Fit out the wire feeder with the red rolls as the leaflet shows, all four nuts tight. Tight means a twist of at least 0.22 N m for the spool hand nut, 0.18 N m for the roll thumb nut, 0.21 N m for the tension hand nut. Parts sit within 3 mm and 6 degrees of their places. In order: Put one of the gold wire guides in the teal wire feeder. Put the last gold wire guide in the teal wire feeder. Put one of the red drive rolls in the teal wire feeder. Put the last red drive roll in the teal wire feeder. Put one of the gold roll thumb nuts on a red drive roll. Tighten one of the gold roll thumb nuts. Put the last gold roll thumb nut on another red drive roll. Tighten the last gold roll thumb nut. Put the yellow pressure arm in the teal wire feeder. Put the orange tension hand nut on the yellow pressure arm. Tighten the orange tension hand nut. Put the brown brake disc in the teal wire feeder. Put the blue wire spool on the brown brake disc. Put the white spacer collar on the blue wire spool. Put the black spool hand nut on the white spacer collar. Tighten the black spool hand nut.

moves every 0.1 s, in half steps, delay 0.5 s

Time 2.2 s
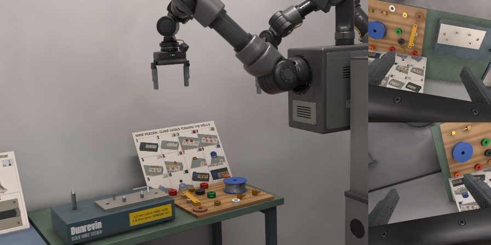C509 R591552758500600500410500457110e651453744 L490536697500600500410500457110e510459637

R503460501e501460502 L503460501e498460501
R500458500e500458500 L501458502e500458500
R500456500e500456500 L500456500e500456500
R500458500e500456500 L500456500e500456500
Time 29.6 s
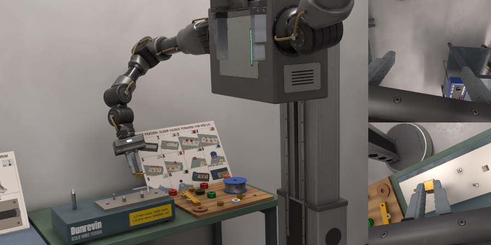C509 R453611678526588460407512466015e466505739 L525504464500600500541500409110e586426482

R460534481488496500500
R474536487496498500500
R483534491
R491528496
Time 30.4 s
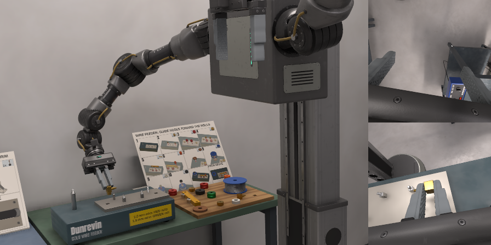C509 R430620667537567436413500450015e451521716 L525504464500600500541500409110e586426482

hold
R500500500
R499506498
R499510498
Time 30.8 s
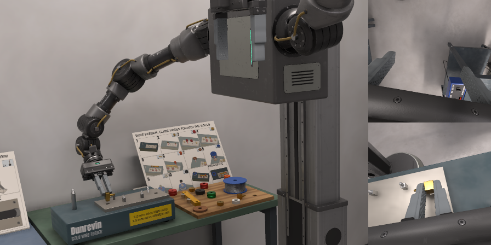C509 R429624667537567436413500450015e450525712 L525504464500600500541500409110e586426482

R500512500
R500512500
R502512499
R500510500
R500510500
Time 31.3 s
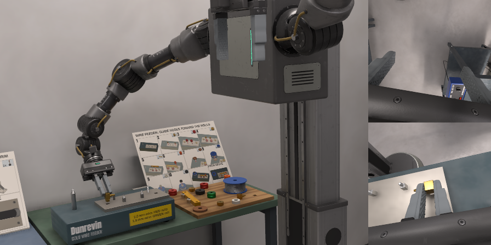C509 R428625667537567436413500450015e450525712 L525504464500600500541500409110e586426482

R500508500
hold
hold
R500500500
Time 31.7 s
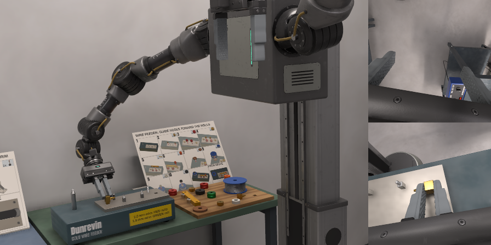C509 R428628666537567436413500450015e450528710 L525504464500600500541500409110e586426482

hold
hold
hold
hold
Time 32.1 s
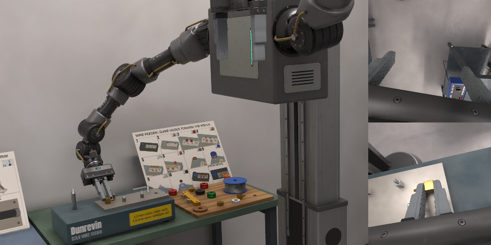C509 R428629666537567436413500450015e451529709 L525504464500600500541500409110e586426482

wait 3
R500500500500500500510
R500500500500500500508
hold
hold
R500498500
R495486507
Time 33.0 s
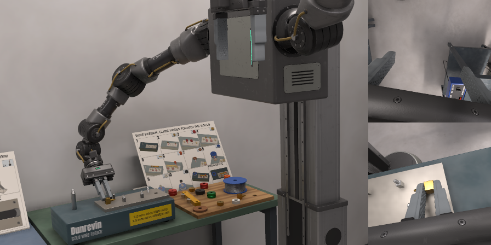C509 R429629666537567436413500450015e451529709 L525504464500600500541500409110e586426482

R494472517500502500500
R506456527503508498500
R523446533508514498500e522434577
R545446539514522497500
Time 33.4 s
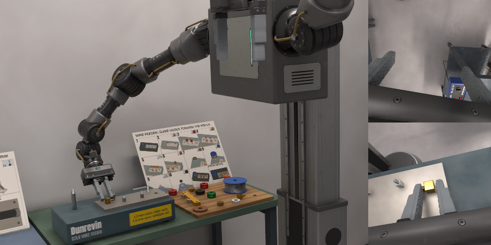C509 R428629666537567436413500450023e451529709 L525504464500600500541500409110e586426482

R562456541518528495500
R573468542517532493500
R580474540517534493503
R581480539518532495500
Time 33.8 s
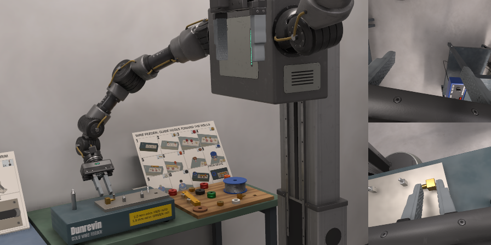C509 R428624669536568436412501452023e451524714 L525504464500600500541500409110e586426482

R585484538519532494500
R588490538519532494500
R590492539519532494500
R592494538518532495500
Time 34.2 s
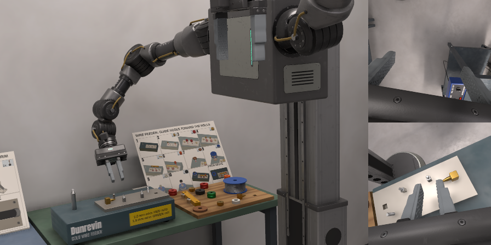C509 R440615678525574438405508471023e462511734 L525504464500600500541500409110e586426482

R592498538517532493500
R595502539518532492500
R595504539519532494500
R595506539519532494500
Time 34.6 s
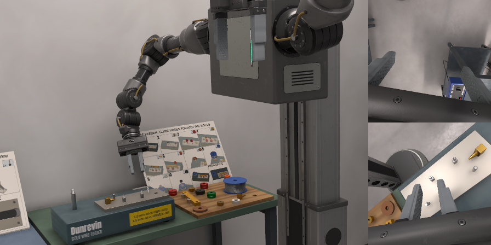C509 R457611686514582444401515496026e478503748 L525504464500600500541500409110e586426482

R595508539519532494503
R596510536518532495500
R597512538518532495500e494502497 Le502500499
R596516536519532494500e476522493
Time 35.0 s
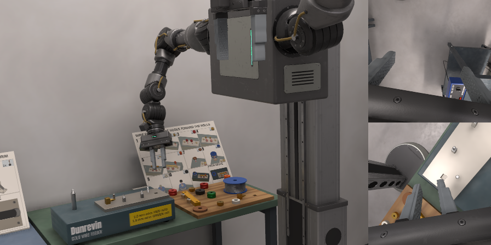C509 R477611694506588453404518521026e490496755 L525504464500600500541500409110e586426482

R598522537519532494500
R596526536519532494500
R597528538520532496500e497582490
R598534537520532496500e518594492
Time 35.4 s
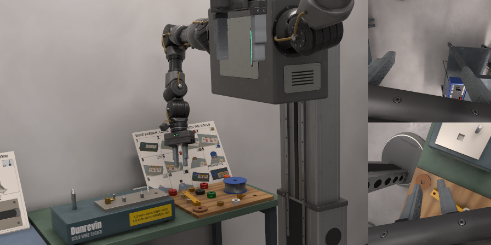C509 R499613703499594466414517548029e495492757 L525504464500600500541500409110e586426482

R601542538520532496500
R595550534518532495500
R585556530516528496500
R571562525514522497500
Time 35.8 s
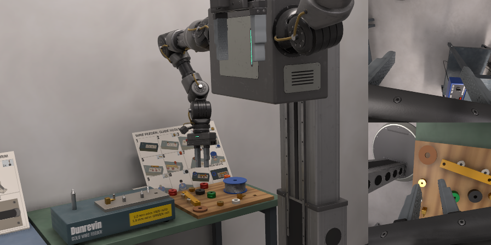C509 R517617709498598478426513566029e492500756 L525504464500600500541500409110e586426482

R552562519511514499500
R534558511506508499500
R523552508
R512542505
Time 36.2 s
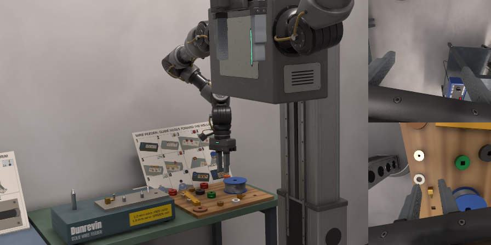C509 R537625717499600492444505583029e497520754 L525504464500600500541500409110e586426482

R504530503
R500516500
hold
hold
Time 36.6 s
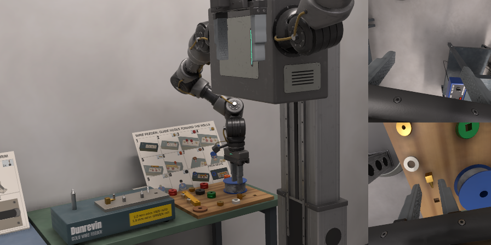C509 R549638721500600500454500589029e504535750 L525504464500600500541500409110e586426482

R499510498500496500500
R499522498500494500500
R498530497
R499530498500496500500
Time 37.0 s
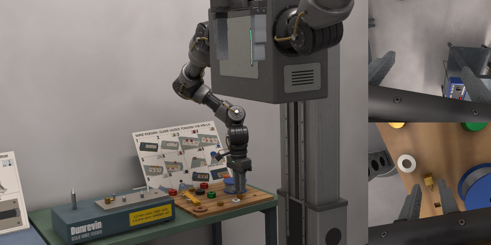C509 R551645722500600500455500589029e505539748 L525504464500600500541500409110e586426482

R500524500
R500518500e497514490
hold
hold
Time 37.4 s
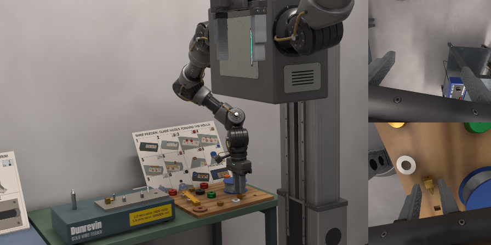C509 R551648722500600500452500588029e505540747 L525504464500600500541500409110e586426482

R501500502
R501500502500500500471
hold
hold
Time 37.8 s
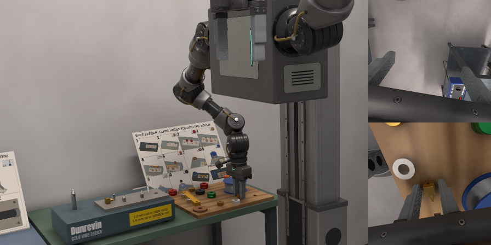C509 R550652721500600500451500587029e506544745 L525504464500600500541500409110e586426482

hold
hold
hold
R497482499500504500500
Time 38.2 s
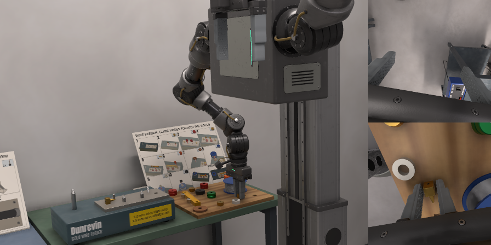C509 R550652721500600500451500587017e505544745 L525504464500600500541500409110e586426482

R492462498500508500500
R473452497500526500500
R453454494500546500500
R438460491500562500500
R432464489500570500500
R428468485498574501500
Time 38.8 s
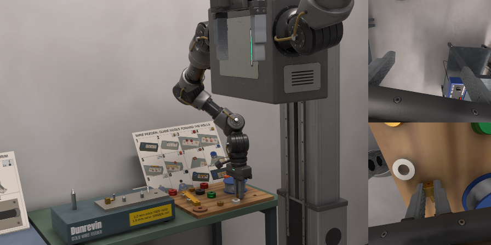C509 R550651721500600500452500588015e505543745 L525504464500600500541500409110e586426482

R428472485498574501500
R429474484500574500500
R431476483499574498500
R432476481499576498500
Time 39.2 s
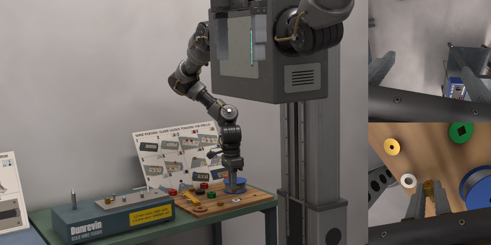C509 R542642720500600501479499598015e500533749 L525504464500600500541500409110e586426482

R433478478500576500500
R435480477500574500500
R434482475500574500500
R434484475500574500500
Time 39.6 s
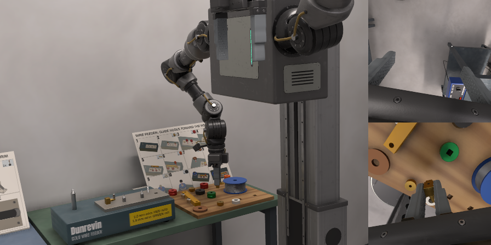C509 R525635717500600500539500592015e492519752 L525504464500600500541500409110e586426482

R434484472500574500500
R436484471499574498500
R435486470499574498500
R437488469500574500500
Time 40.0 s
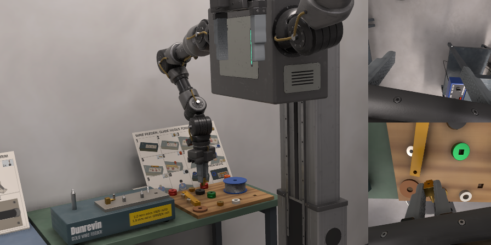C509 R511631712500600500581500559015e489512752 L525504464500600500541500409110e586426482

R438488466502576499500e470512480
R438490463502576499500
R438492463500574500500
R443496463500572500500
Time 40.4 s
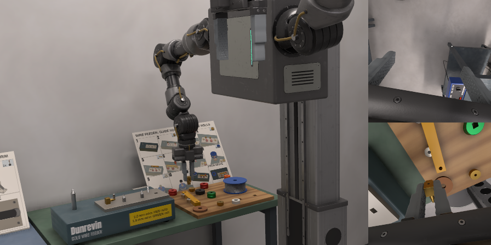C509 R499628707500600500599500517015e486510752 L525504464500600500541500409110e586426482

R445498462500570500500
R451502465500562500500
R459506472500550500500
R471510482500536500500
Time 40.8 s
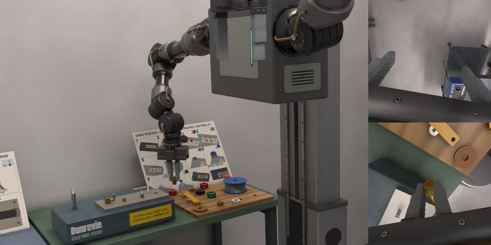C509 R486625700500600500593500464015e481512748 L525504464500600500541500409110e586426482

R483514486500522500500
hold
R499504498500504500500
hold
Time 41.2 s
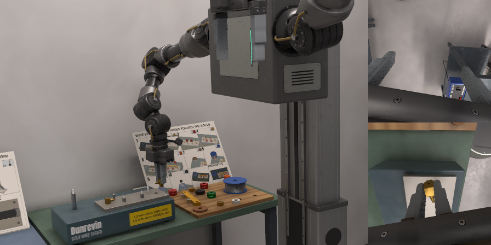C509 R473625692500600500561500421015e474518742 L525504464500600500541500409110e586426482

R500500500500500500500
hold
R500502500
R500506500
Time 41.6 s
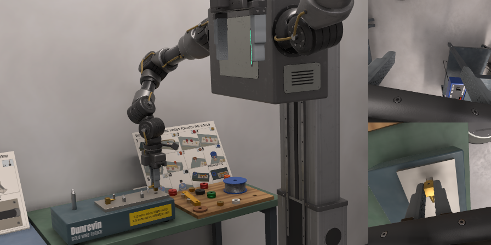C509 R470627690500600500550500413015e473520741 L525504464500600500541500409110e586426482

R500510500
R500512500
R502512499
R502510499
R500512500
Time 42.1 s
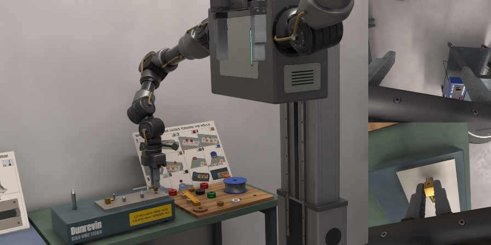C509 R470627690500600500549500413015e473520741 L525504464500600500541500409110e586426482

R500512500
hold
hold
R500500500
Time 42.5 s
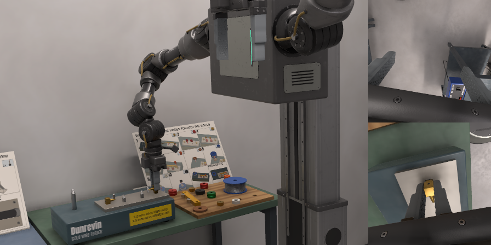C509 R470630690500600500549500413015e473522740 L525504464500600500541500409110e586426482

hold
hold
hold
hold
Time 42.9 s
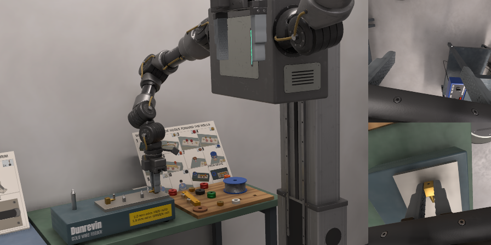C509 R470632690500600500549500413015e473523739 L525504464500600500541500409110e586426482

hold
hold
hold
R500500500500500500510
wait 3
R500496500
R500482500
R502468503500498500500
R511462524500490500500
R522466547500482500500
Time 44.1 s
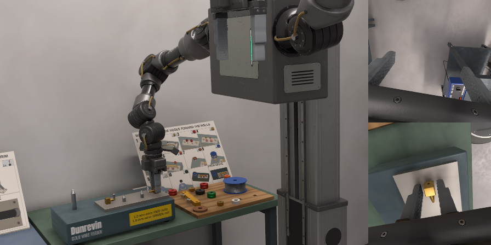C509 R470632690500600500549500413025e473523740 L525504464500600500541500409110e586426482

R535478572500472500500
R542494584500466500505
R549504592500462500500
R548508590500462500512
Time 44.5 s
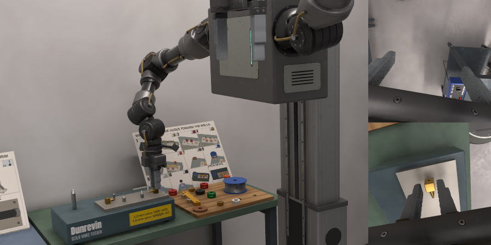C509 R471626691500600500552500415025e474518742 L525504464500600500541500409110e586426482

R548512590500462500500
R549516589500460500507
R553518587498460501500
R554520589498462501505
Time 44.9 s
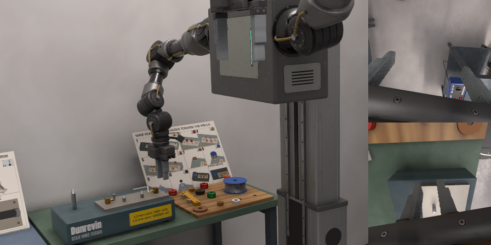C509 R479624708500600500570500429025e483507750 L525504464500600500541500409110e586426482

R556522588500462500500
R556524585500462500500
R557528583500462500500
R560530583500462500500
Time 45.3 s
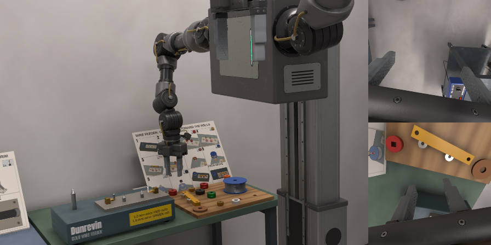C509 R488627724500600500585500448044e487501754 L525504464500600500541500409110e586426482

R561532581501462502500
R558534575501464502500
R552536565500470500500
R542534550500476500500
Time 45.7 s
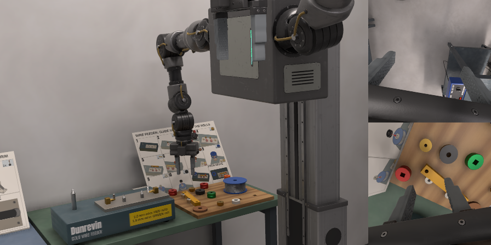C509 R500632742500600500596500473049e490500755 L525504464500600500541500409110e586426482

R526530531500486500500
R514524517503492501500
R506514506
R503506501
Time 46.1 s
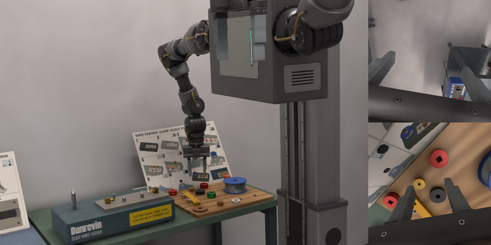C509 R512639759500600500600500500049e492508755 L525504464500600500541500409110e586426482

R500500500500500500500
hold
hold
R499510498e494514494
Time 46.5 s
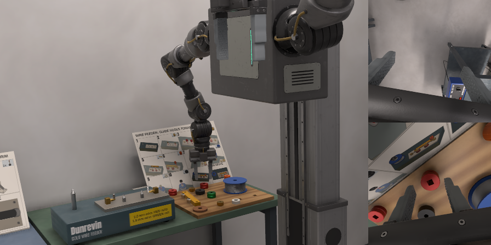C509 R517645765500600500600500510049e495517754 L525504464500600500541500409110e586426482

R500522496
R498530497
R502530499
R500524500
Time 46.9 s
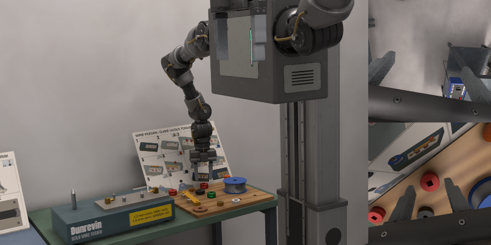C509 R517645765500600500600500510049e495518754 L525504464500600500541500409110e586426482

R502518499
hold
hold
R500500500
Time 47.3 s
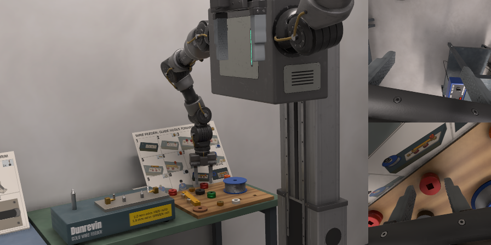C509 R517650764500600500600500510049e494522752 L525504464500600500541500409110e586426482

R500500500500500500460
R500500500500500500460
R500500500500500500460
R500500500500500500490
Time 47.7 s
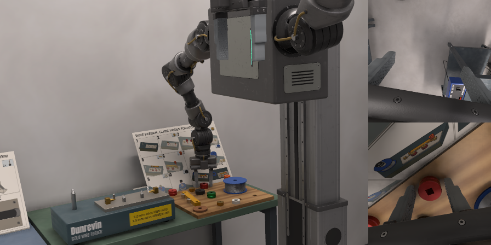C509 R517653764500600500600500510049e495526751 L525504464500600500541500409110e586426482

R500500500500500500490
R500500500500500500490
hold
hold
hold
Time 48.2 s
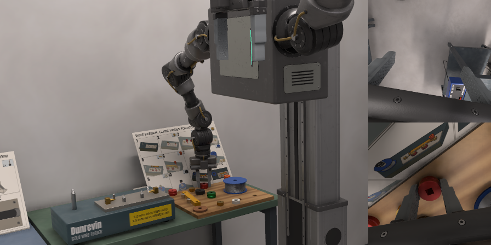C509 R517653764500600500600500510035e495526751 L525504464500600500541500409110e586426482

hold
R498482497500498500500
R491462489500494500500
R475448475500486500500
R461442458500476500500
R446442441500466500500
R438448429500460500500
R433454421497456499500
R431460417497454499500
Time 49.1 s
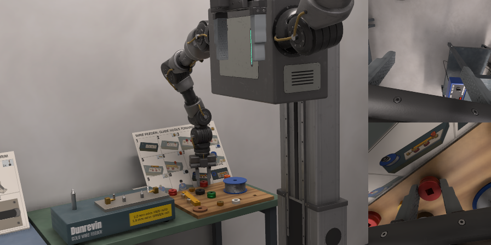C509 R516649763500600500599500512035e494522752 L525504465500600500541500409110e586426482

R429466418500454500500
R431468417500454500500
R431470417500454500500
R432474414500454500500
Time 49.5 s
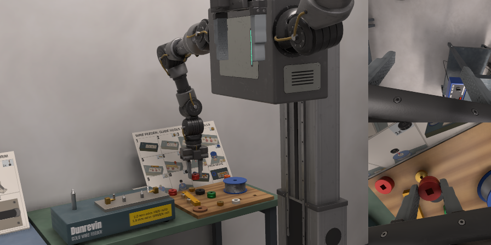C509 R506638752500600501594500534035e490507754 L525504464500600500541500409110e586426482

R431476413500454500500
R433478412499454498500
R430480411500452500500
R433482412500452500500
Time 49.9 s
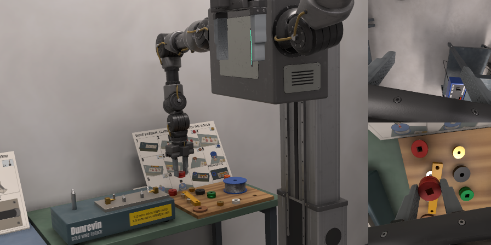C509 R492630735500600500578500563035e489500755 L525504464500600500541500409110e586426482

R433484409500452500500
R436486410500454500500e441542451
R433488409500452500500e437542444
R432490407500452500500e436540437
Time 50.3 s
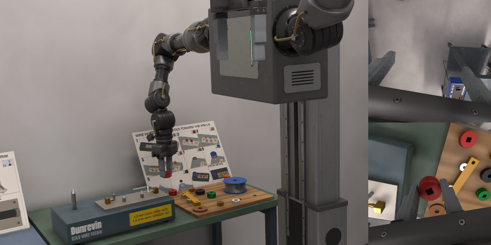C509 R475624715500600500549500587035e483505751 L525504464500600500541500409110e586426482

R438494409500454500500
R441496414500456500500
R448502423500460500500
R459506438500468500500
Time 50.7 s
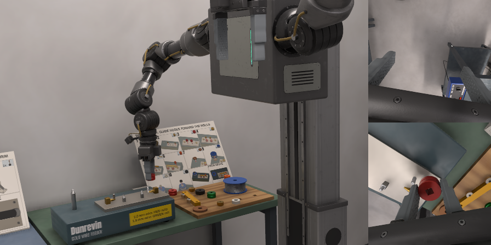C509 R463621698500600500520500598035e475512745 L525504464500600500541500409110e586426482

R471512456501478502500
R485514474501488502500
R494510490
hold
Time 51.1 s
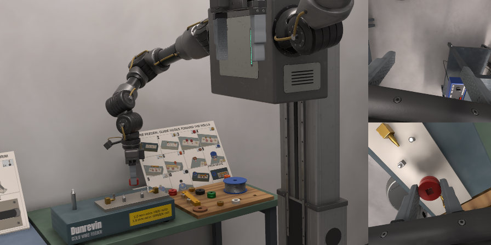C509 R449620679500600500486500599035e462520731 L525504464500600500541500409110e586426482

hold
hold
hold
R502502499
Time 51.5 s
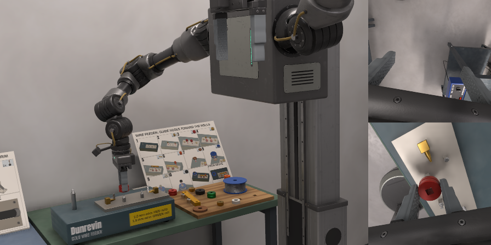C509 R443622669500600500469500595035e456524722 L525504464500600500541500409110e586426482

R502506499
R502510499
R500510500
R500510500
R501510502
